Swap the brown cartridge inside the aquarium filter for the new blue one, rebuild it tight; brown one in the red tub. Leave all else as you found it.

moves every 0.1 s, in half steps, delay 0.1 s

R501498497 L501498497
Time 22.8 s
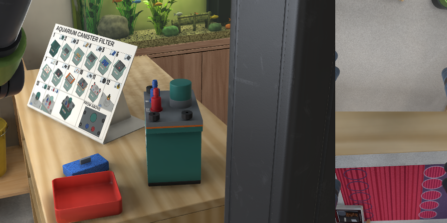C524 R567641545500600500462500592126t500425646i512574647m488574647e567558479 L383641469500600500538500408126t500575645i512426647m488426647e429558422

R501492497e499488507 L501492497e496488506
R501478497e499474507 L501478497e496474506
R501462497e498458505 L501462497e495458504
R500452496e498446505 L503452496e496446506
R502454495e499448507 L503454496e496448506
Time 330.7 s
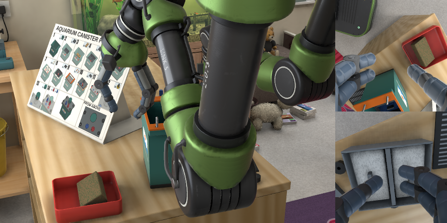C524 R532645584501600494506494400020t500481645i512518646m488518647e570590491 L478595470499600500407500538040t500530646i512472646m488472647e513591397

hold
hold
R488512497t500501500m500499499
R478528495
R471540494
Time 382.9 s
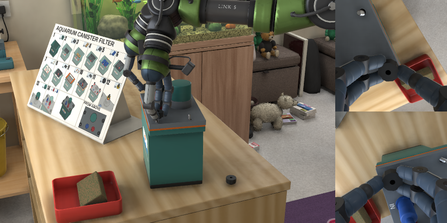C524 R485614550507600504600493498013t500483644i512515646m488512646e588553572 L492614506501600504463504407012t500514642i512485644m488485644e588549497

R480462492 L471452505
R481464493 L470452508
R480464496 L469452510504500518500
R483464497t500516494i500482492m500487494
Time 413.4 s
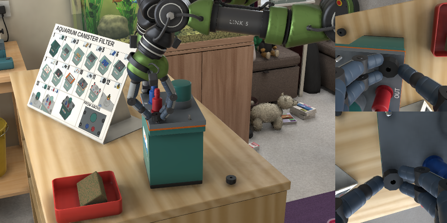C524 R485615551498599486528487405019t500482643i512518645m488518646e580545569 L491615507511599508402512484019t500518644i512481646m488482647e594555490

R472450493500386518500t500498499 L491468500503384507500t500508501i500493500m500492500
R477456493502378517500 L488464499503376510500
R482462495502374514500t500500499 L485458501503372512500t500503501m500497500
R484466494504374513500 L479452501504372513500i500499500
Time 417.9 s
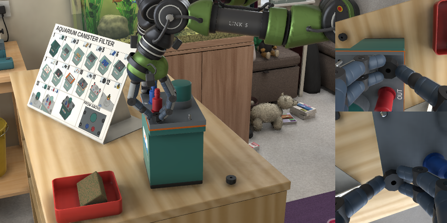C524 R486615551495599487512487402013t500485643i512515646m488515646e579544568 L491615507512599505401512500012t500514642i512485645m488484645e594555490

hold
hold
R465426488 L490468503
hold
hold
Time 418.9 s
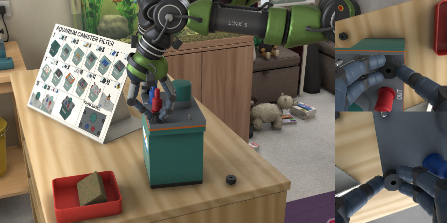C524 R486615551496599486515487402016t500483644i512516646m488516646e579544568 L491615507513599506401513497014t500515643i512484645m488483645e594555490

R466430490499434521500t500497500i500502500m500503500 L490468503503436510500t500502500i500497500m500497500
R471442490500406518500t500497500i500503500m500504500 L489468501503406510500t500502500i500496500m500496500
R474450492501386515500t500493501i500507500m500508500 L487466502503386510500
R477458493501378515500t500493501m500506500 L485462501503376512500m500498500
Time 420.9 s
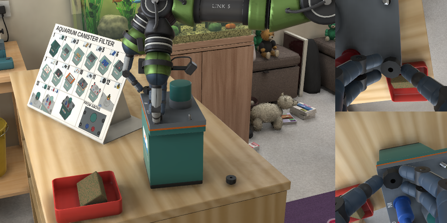C524 R485614551511599494599489505019t500482646i512518647m488518647e587553575 L492615507496599513494512401021t500520645i512482646m488482646e585547496

R485462496495554509500t500510496i500492497m500494498 L474452506501554515500t500496498i500502499m500502499
R485460496494580510500t500518492i500485495m500488495 L478456506500580513500t500483493i500511496m500512495
R483458497494604510500t500514493i500489496m500492496 L480462505500604513500t500472485i500520491m500520490
R483454497493616512500t500513494 L482464504499616512500t500468482i500524489m500524489
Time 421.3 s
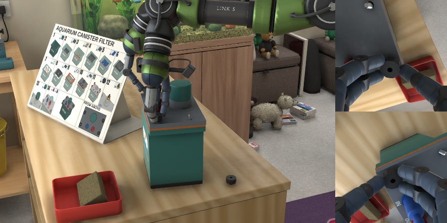C524 R485614551509599489594488469015t500484645i512517646m488516646e587553574 L491615507501599513458512410015t500517644i512484646m488485646e589551495

R480448494493622512500t500515494i500489496m500491497 L485468505501622511500m500523489
R475442494492624515500t500520491i500486494m500488495 L487468504500622509500t500469483i500525488m500524489
R469434491491624518500t500526487i500481492m500483493 L487470506498622510500t500472485i500523489m500522490
R463426489490624520500t500529484i500478490m500480491 L487470506498622510500t500470483i500525488m500524489
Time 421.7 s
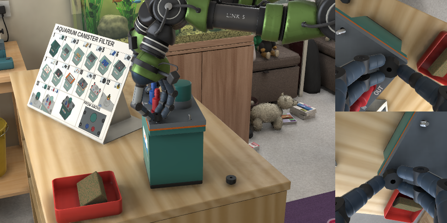C524 R485615551502599485555487417014t500484644i512516645m488516645e583549571 L491615507509599511411513456013t500515644i512484646m488485645e593554492

R460420486489602523500t500530483i500477490m500478490 L489470505498602510500
R460418486491568522500t500530482i500476489m500477489 L488470503501568511500t500471484i500524488m500523489
Rt500531482i500475489m500475489 Lt500472485
Ri500474488m500475488 Lt500473486i500524489
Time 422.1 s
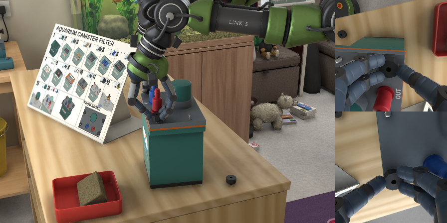C524 R486615551496599487513487402013t500485643i512515645m488516645e579543568 L491615507511599506401511499013t500515643i512484646m488485646e594555490

Rt500532481m500474488
Lt500475487i500523490m500522490
Rt500524487i500480491m500480491 Lt500481491i500517493m500517493
R455420486492496526500t500509497i500493498m500493498 L490470503501496506500t500493497i500506498m500506498
R457420485494492525500t500499500i500501500m500501500 L490470503501492506500t500501500i500499500m500499500
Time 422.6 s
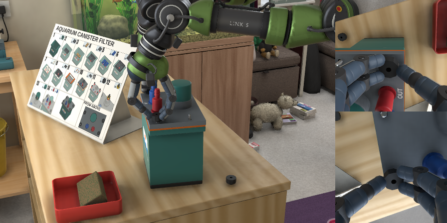C524 R486615551496599487512487402014t500485643i512516646m488516645e578543568 L491615507511599506401511500014t500515644i512483646m488484646e594555490

R458424487493482523500t500498500i500502500m500502500 L492470502501480506500t500502500i500498500m500498500
R460428486495466522500t500497500i500503500m500503500 L492472502502464508500t500503500i500497500m500498500
R463436489497434521500t500497500i500504500m500504500 L493472499502434508500t500504500i500497500m500497500
R468444489500406518500t500494501i500507501m500507501 L493472499503406507500t500507501i500494500m500493500
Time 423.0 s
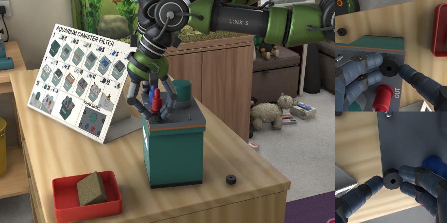C524 R485614551497599486528487405021t500481644i512519646m488519645e580545569 L491614507511599508402512484021t500519644i512480646m488481646e594555490

R474450492502386517500t500493501m500505501 L491470500503386507500m500494500
R477456493502378514500m500504501 L487464502504378509500t500505501
R480460496502374514500t500497501 L483460502503374512500
R482464495502374514500 L479452503504372513500
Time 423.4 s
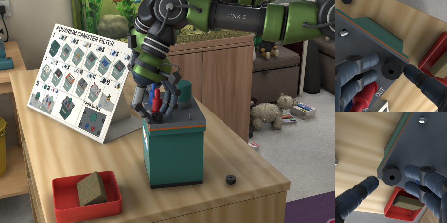C524 R484613550506599487579488440032t500475645i512524647m488524646e585550572 L492615507506599513431513429032t500525645i512475646m488476646e592553493

R482466495502374514500 L474446506505372515500
R483466497502380514500 L469438506506380517500
R483466497500412513500 L467436505505412520500
L465434506
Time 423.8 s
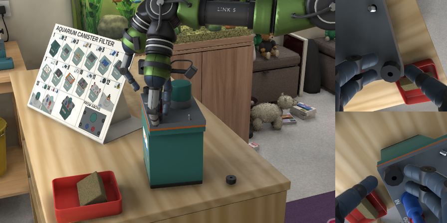C524 R484614550511599494599489501033t500474645i512525647m488525646e586552575 L493616507497599513489513401033t500525645i512475646m488475646e586548496

R485464496497480512500 L463434507503480521500
hold
hold
hold
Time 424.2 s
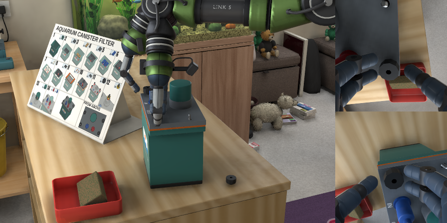C524 R484614551511599495599489510033t500474645i512525647m488525646e586553576 L492615506495599512498512401033t500525645i512475646m488475646e585547496

hold
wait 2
R483462493
R483464493
hold
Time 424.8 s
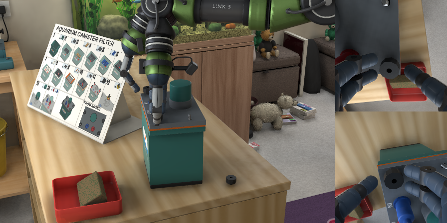C524 R484614551511599495599489510033t500474645i512525647m488525646e586553576 L492615507495599512498512401033t500525645i512475646m488475646e585547496

L468442507
hold
R482458495
hold
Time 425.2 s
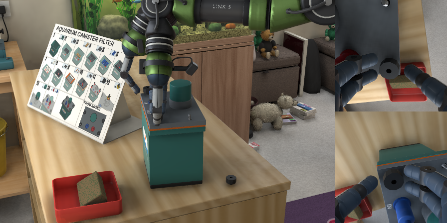C524 R484615551511599495599489510033t500474645i512525647m488525646e586553576 L492615506495599512498512401033t500525645i512475646m488475646e585547496

Rt500502500i500497500m500498500 Lt500499500i500502500m500502500
Rt500505500i500495500m500490500 L469440508t500491500i500510500m500505500
R481458493497502512500i500495500m500494500 L469440508504502518500
R481458493497506512500t500505500i500495500 L469440508504506518500t500496500i500505500m500505500
R482458495497512512500t500505500i500495500 L468442507504512518500t500497500i500503500m500505500
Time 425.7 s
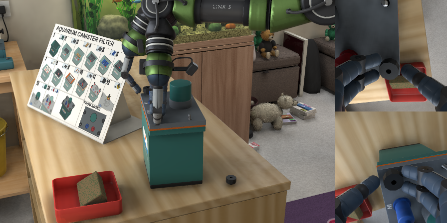C524 R485615551511599495599489509024t500478645i512520647m488519647e586553576 L492615506495599512497512401020t500518645i512483647m488479646e585547496

R482458495496522511500t500505500i500495500 L468444507504522518500t500501500i500502500m500505500
R482458495496536511500t500507497i500494498m500494498 L469448506502536517500t500496499i500503499m500503499
R483458497495562509500t500516492i500486494m500485495 L473454504501562515500t500482492i500514494m500513494
R483458497494588510500t500523487i500481491m500479491 L477460502500588513500t500470484i500523489m500522490
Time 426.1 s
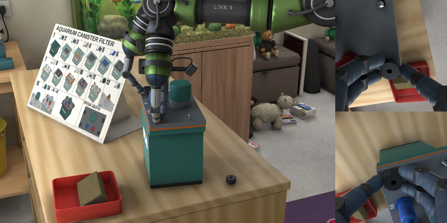C524 R485615551511599493599489496018t500483645i512517647m488518646e587553575 L492615507497599513484512402018t500518645i512484647m488482647e587548496

R482454495493608512500t500523488 L479464503500608513500t500472485i500522490
R480450494493618512500t500520491i500483493m500482493 L482466504499618512500t500479490i500517493m500517493
R477442493492622515500t500524488i500480492m500479492 L485468505499622512500m500518493
R472436493490624516500t500529484i500476489m500475489 L486470507500622509500t500481491m500517493
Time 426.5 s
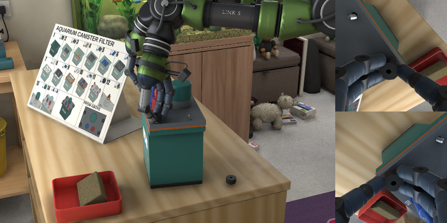C524 R485616551506599487581487443014t500484643i512515645m488516645e585551572 L491615506505599513433512426015t500516644i512485646m488483646e592554493

R466428490489624519500t500532481i500473487m500472487 L487472506500622509500t500477489i500519492m500519492
R460420486487620519500i500474488m500473487 L488472508500620509500t500475487i500521491m500521491
R458418487490592520500t500531482i500475488 L487472506501592511500t500472485i500524489m500524489
R455416486492556524500t500530483m500474487 L489472505501556511500i500523489
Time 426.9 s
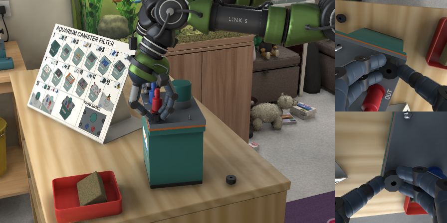C524 R486616551498599485528487405013t500485643i512515645m488516646e579544569 L491615507511599507402512483014t500516644i512485646m488483646e594555490

R455416486 Lt500473486m500523490
R454416487492508526500 L491470504t500474486i500522490
hold
Lt500475487m500522490
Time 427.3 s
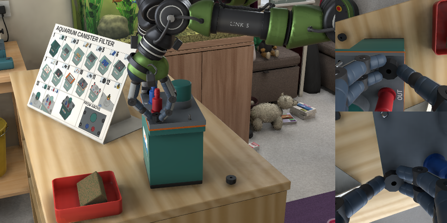C524 R486616551495599487512488401013t500485643i512515645m488516646e578543568 L491615507511599506401511500014t500515644i512485646m488483646e594556489

hold
Rt500519491i500485494m500483493 Lt500485493i500513495m500514495
R454418487492496526500t500503499i500497499m500497499 L491470504501498506500t500497499i500502499m500502499
R455420486492490526500t500499500i500501500m500501500 L491472504501490506500t500501500i500499500m500499500
R458422487494478525500t500498500i500502500m500502500 L491472504501478506500t500502500i500497500m500498500
